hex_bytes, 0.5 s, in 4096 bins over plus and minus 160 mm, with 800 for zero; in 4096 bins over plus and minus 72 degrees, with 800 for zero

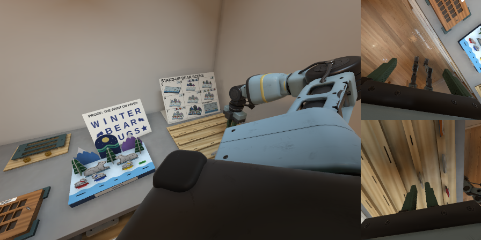R 270 457 591, -1 100 -1, 41 0 -91, 19. L -428 209 -14, 0 100 0, 45 0 89, 110. Base. Head -63 34. Camera 540, 0 56 83, 100 0 0

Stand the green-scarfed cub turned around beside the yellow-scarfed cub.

80181593980D8057F5D2F800800800800800800000800800800800800
